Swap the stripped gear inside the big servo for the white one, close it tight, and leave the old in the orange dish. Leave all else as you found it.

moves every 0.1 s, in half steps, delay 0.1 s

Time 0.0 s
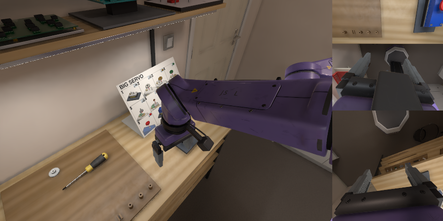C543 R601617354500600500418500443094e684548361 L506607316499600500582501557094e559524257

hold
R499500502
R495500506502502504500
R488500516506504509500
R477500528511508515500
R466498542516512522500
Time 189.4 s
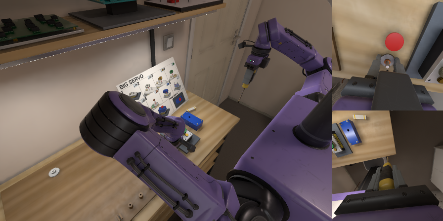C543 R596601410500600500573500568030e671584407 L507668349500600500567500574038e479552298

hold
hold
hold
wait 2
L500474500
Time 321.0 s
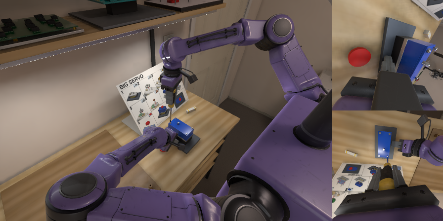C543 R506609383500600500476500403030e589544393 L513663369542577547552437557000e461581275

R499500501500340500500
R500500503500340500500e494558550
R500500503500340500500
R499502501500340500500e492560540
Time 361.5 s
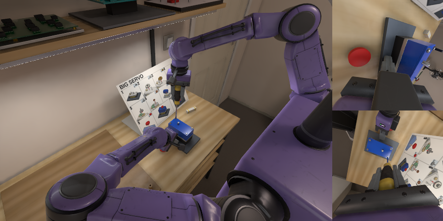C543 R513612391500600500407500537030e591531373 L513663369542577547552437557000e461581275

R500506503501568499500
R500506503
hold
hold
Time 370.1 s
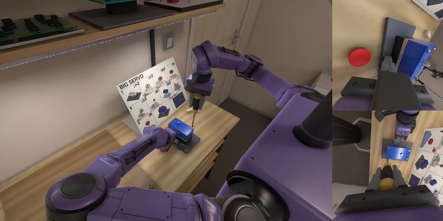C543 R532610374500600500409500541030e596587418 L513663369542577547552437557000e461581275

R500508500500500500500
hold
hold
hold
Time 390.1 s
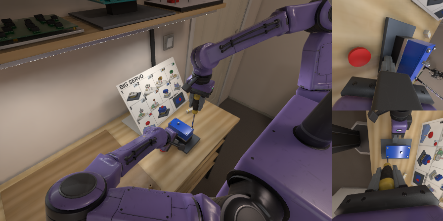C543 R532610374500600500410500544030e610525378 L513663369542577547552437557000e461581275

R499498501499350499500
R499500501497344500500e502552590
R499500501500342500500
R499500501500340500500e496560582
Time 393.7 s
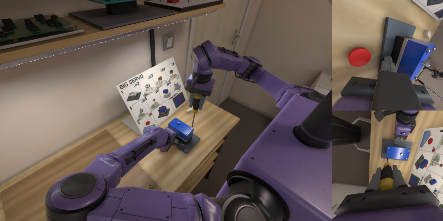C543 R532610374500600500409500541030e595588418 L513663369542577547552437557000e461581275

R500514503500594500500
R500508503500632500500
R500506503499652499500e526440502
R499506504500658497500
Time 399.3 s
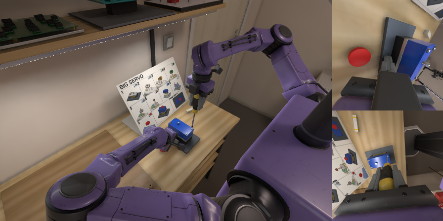C543 R532609374500600500584500446030e606557413 L513663369542577547552437557000e461581275

R499502501500340500500
R499500501500338500500e477576525
R499500501500338500500
R499500501500340500500
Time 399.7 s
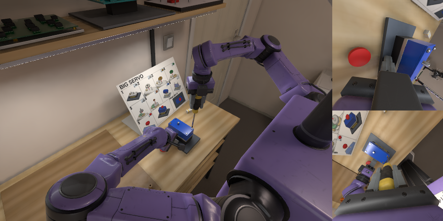C543 R532609374500600500596500529030e603568417 L513663369542577547552437557000e461581275

R499500501500340500500e475572512
R499500499500340500500
R499502499500340500500e470576505
R497502500500340500500e476560502
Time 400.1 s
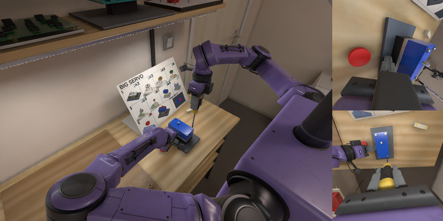C543 R532609374500600500541500591030e599579418 L513663369542577547552437557000e461581275

R499502501499340499500e487538502
R499500501499340499500e490520499
R499500501500340500500e497510500
R499500501500340500500e497508500
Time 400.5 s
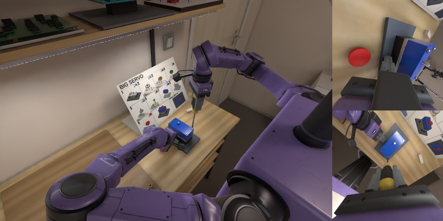C543 R532609374500600500458500591030e597584418 L513663369542577547552437557000e461581275

R499500501500346500500
R500500500500386500500
hold
R499500501500472500500
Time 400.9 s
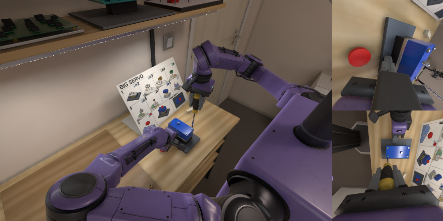C543 R532609374500600500411500545030e596586418 L513663369542577547552437557000e461581275

hold
hold
hold
R500512500
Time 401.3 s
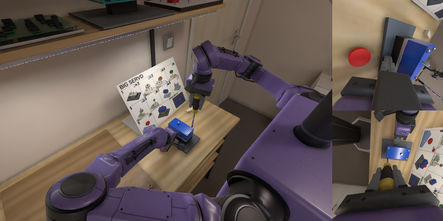C543 R532609374500600500409500541030e595587418 L513663369542577547552437557000e461581275

R501520501500506500500
R500522503500536500500
R500514503500570500500
R500508503499600499500
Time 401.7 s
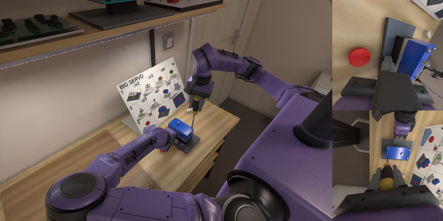C543 R532612374500600500415500553030e596587418 L513663369542577547552437557000e461581275

R500506503499614499500
R500506503499620499500e521450501
R500506503500622497500
R500506503500624497500e515450495
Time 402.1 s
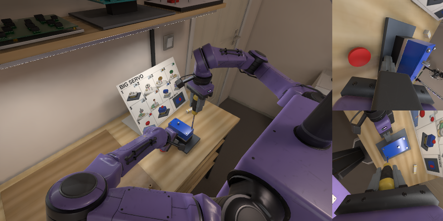C543 R532612374499600500460499592030e600579419 L513663369542577547552437557000e461581275

R499506501500620497500
R500506503500590497500
R500506503499556499500
hold
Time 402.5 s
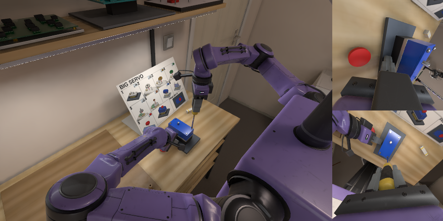C543 R532612374499600501510499600030e602573418 L513663369542577547552437557000e461581275

hold
hold
hold
R499502501500494497500
R497498503500484497500 L500504500
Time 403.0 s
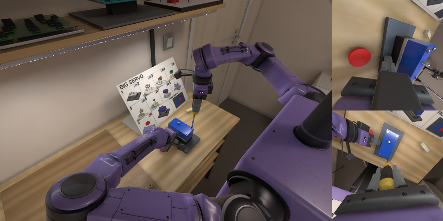C543 R532612374499600500513500599030e602573418 L513663369542577547552437557000e461581275

R497486503500482497500 L496484496
R499474501499492499500 L493460490
R504462504494526503500 L484436482494500506500
R511458505490562507500e537470502 L478426474490500510500
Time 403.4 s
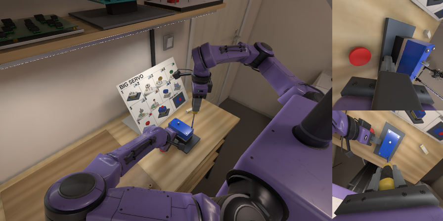C543 R531610375500600500507500600030e602571417 L513661368542578547552437558000e461579272

R526466516486592509500e564476508 L478438471481500517500e511446483
R537476527483606509500e584484514 L478454474471500525500e516440507
R546486539479612508500 L478468476464500529500
R550492543478612506500 L477474478463500533500
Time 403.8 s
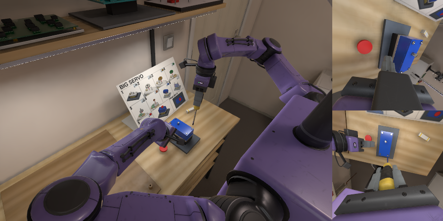C543 R535605377494600494550508586030e613567419 L509651364535585539557448564000e463570271

R553494543475612503500 L471480478461500535500
R553494540473612502500e608504503 L467484480461500535500
R553494540470612499500e605510498 L460490484461500535500
R553494540467612496500e602516495 L459498488461500535540
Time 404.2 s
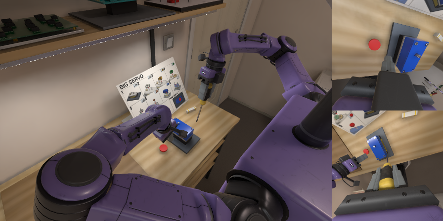C543 R543604384485598487589519541030e630567420 L505648361519596521564472572000e468559279

R552494541464610494500 L460514492465500530540
R552494541462610494500 L466532495471500525540
R553494540459608491500 L476546496481500517529e514504555
R553494540457608490500 L486554497
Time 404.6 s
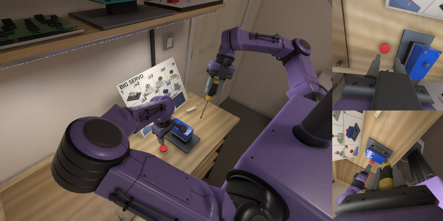C543 R551603390477595479596519480030e645570418 L499650360503600503567496574055e473555289

R553494540456606485500 L494542497
R550492540454606484500
R552492541451604481500 L500510500
R553492540449602481500
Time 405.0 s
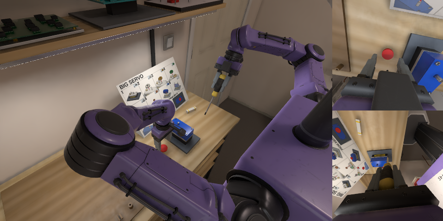C543 R559602397470591472569501428030e658575414 L498656359500600500567500574060e473557292

R553492540447602480500
R553492540444600477500
R552494541444598474500
R552494541440596473500
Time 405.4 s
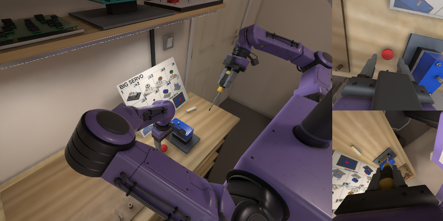C543 R567601403462586466521472406030e668582409 L498657359500600500567500574060e473557292

R552492541439594472500
R553492540437592470500
R550492540438586469500
R546494536443576470500
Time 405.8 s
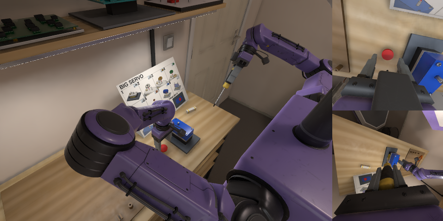C543 R576599409455580460470444423030e674588405 L498657359500600500567500574060e473557292

R532496525459554480500
R517498514476532488500
hold
hold
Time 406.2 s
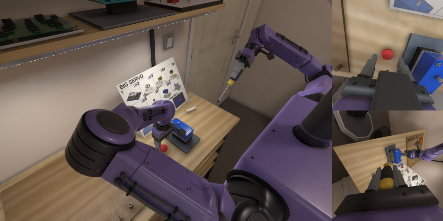C543 R580599413451575456445434449030e676591403 L498657359500600500567500574060e473557292

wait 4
R501498499
R500498497
hold
hold
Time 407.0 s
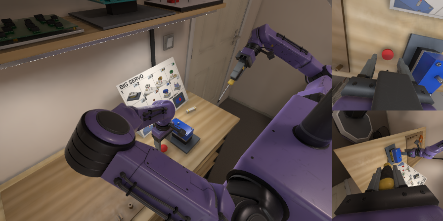C543 R581599413451575456444434450030e676591403 L498657359500600500567500574060e473557292

hold
L500522500
L500544500
L500562500
R500500500 L500562500e495532526
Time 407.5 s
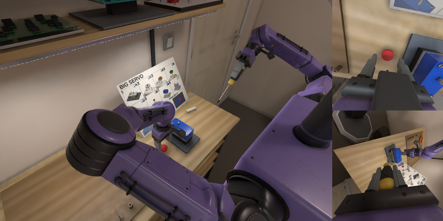C543 R581599413451575456444434450030e676591403 L498660359500600500567500575060e473559294

L500546500
hold
hold
hold
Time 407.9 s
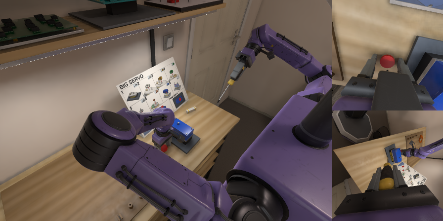C543 R581599413451575456444434450030e676591403 L498667359500600500567500574060e472562297

hold
L500500500500500500460
L500500500500500500460
L500500500500500500460
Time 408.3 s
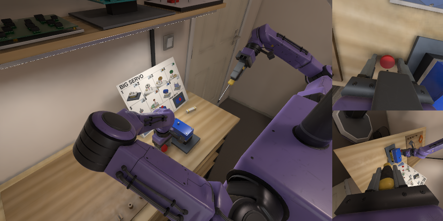C543 R581599413451575456444434450030e676591403 L498667359500600500567500575039e472562297

L500500500500500500490
L500500500500500500490
L500500500500500500490
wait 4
L500474500
L500446500
L500408500e506458462
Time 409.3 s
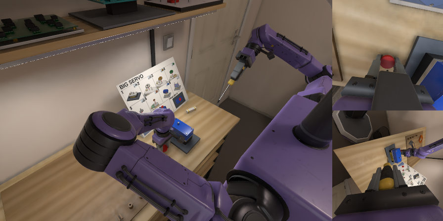C543 R581599413451575456444434450030e676591403 L498666360500600500567500574038e472561296

L501382499e509450453
L503366500e514446450
L507360507e520446459
L525374529e532450492
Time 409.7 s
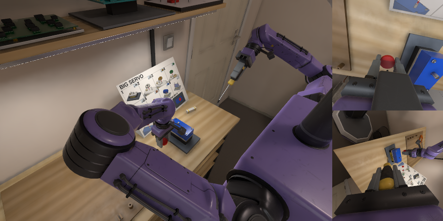C543 R581599413451575456444434450030e676591403 L498649360500600501567500575038e474553288

L548396557e542460532
L571432582e551472571
L584466597e556488595
L581498594e552504599
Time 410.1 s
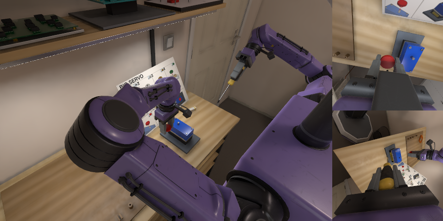C543 R581599413451575456444434450030e676591403 L505633368500600500567500575038e481548296

L570522580
L548540557
L529548533
L515540517
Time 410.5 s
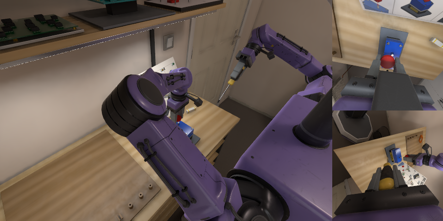C543 R581599413451575456444434450030e676591403 L515636380500600499567501574038e487550308

hold
hold
hold
hold
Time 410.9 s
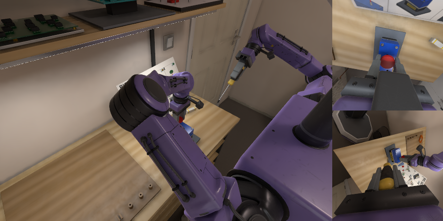C543 R581599413451575456444434450030e676591403 L516640382500600500567500575038e488551310

hold
L499504499
L499508499
L499514499
L499516499
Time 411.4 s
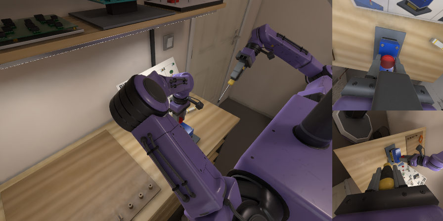C543 R581599413451575456444434450030e676591403 L516641381500600500567500575038e488552310

hold
hold
hold
hold
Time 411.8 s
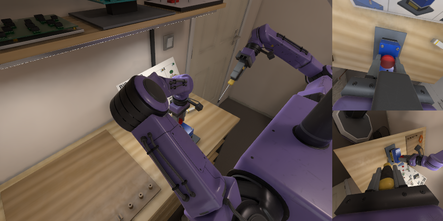C543 R581599413451575456444434450030e676591403 L516643381500600500567500575038e487552310

L500504500
L500508500
L500514500
L499514499
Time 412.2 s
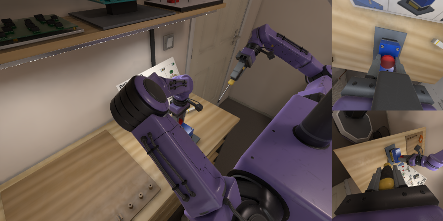C543 R581599413451575456444434450030e676591403 L516644381500600500567500575038e487552311

hold
L499508499
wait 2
L499502499e494508500
L499498499e496504499
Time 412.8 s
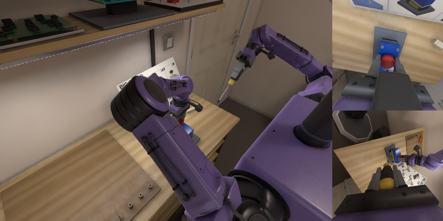C543 R581599413451575456444434450030e676591403 L516644381500600500567500575038e487553311

hold
L499496499
hold
hold
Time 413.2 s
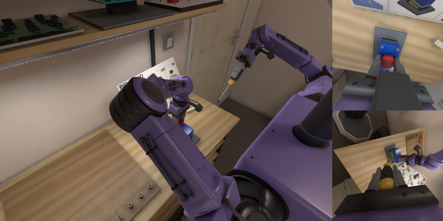C543 R581599413451575456444434450030e676591403 L516644381500600500567500575038e487553311

L499500499
L499504499500500500522
hold
hold
hold
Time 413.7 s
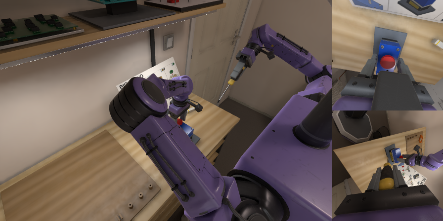C543 R581599413451575456444434450030e676591403 L516644381500600500567500575060e487553311

hold
hold
L500474500
L500448500501504499500
L501424501508520494500e485484464
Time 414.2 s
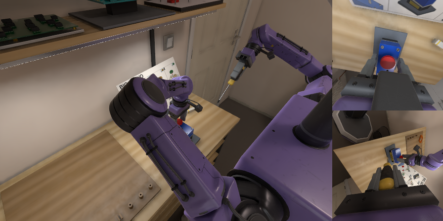C543 R581599413451575456444434450030e676591403 L516643381500600500567500574060e487552310

L501416499514540488500e465496450
L498416496521558484500e448510436
R494498497 L491418492526568481503e439520428
R476494488 L484422485531570482500e435530421
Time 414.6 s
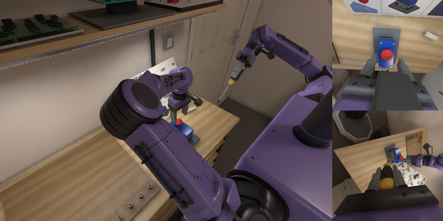C543 R581599413451575456444434450030e676591403 L516630381507600507580490559060e481552301

R450490474 L480426478532572484494e434538415
R417482459 L474428472535570486500e439544411
R391478449 L468432467538570489500e443550409
R374474441e426432548 L465434464542570491500
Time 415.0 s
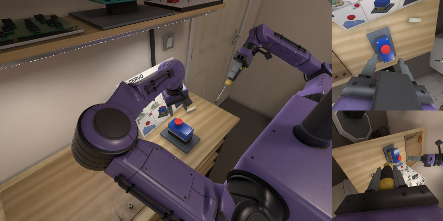C543 R573597409452576456444434450030e671585407 L513619378521596519594476522057e471558288

R366472435e412430549 L462434464544568492500
R363472432 L464434463547568495500
R363470432 L464432463547566498500
R363470432 L462432461550564500500
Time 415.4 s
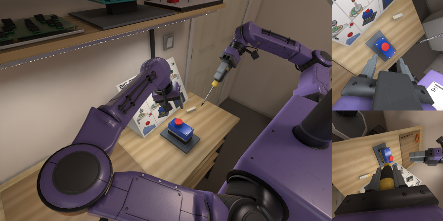C543 R553593400452576456443435449030e657574414 L508608373534589531594471480057e465567274

R363472432 L462432461552562500500
R365488429e379444517 L467436463555560503500
R370510428e381456511 L470442468557558504500
R388542429e396480511 L487464482551550505500
